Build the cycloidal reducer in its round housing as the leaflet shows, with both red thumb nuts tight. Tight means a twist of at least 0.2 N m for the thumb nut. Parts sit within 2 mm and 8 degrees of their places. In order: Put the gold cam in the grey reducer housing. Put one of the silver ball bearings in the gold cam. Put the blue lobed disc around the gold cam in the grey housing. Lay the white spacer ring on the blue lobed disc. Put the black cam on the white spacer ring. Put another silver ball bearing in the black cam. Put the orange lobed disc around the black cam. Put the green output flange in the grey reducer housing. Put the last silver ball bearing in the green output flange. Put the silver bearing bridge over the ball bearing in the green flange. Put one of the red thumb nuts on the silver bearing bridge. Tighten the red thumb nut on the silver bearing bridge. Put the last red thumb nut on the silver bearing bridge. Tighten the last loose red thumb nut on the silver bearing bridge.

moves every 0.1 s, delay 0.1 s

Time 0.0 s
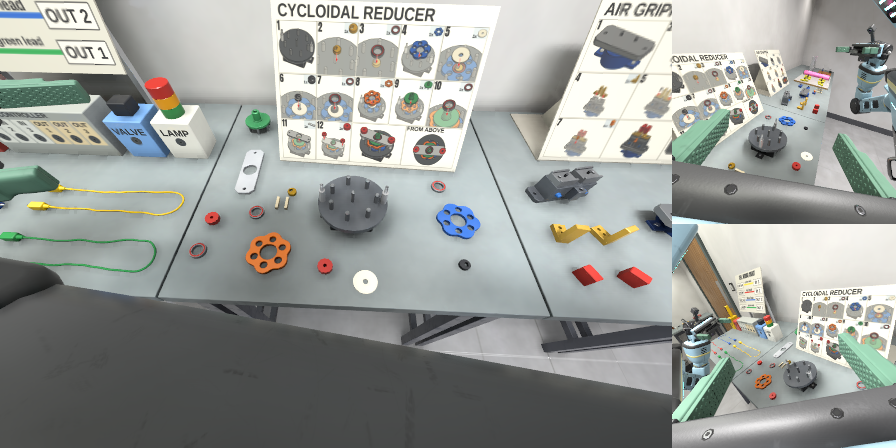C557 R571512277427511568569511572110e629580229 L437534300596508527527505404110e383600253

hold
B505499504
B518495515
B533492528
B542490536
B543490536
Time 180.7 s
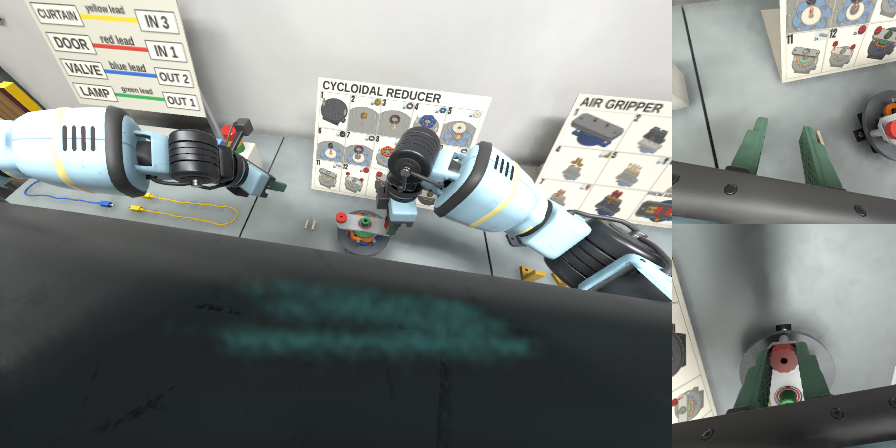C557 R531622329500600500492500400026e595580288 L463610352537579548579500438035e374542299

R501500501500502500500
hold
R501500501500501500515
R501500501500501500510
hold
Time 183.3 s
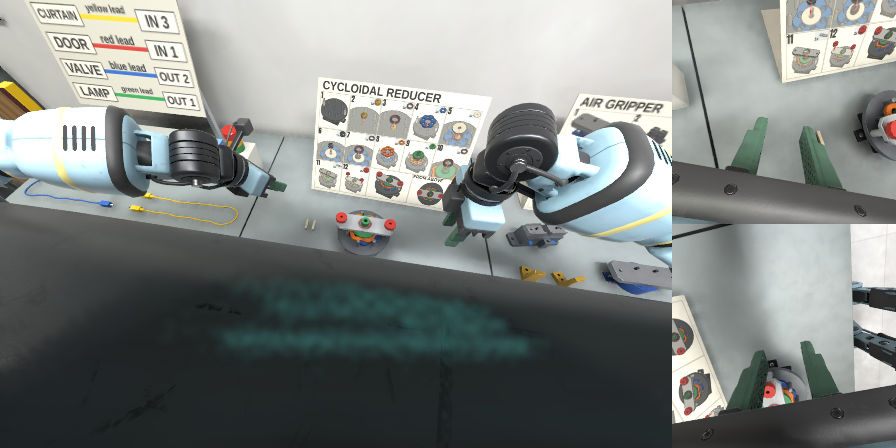C557 R555602312500600500486500401036e621566276 L463610352537579548579500438035e374542299

hold
hold
hold
hold
hold
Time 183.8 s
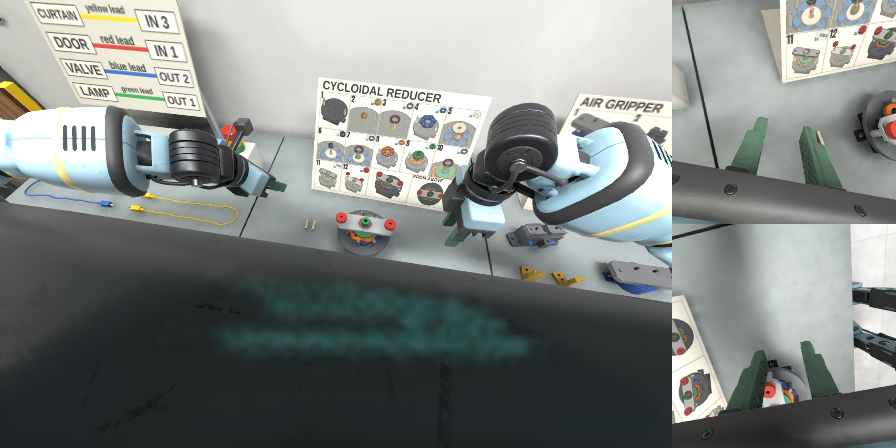C557 R555602312500600500486500401036e621566276 L463610352537579548579500438035e375542299

done
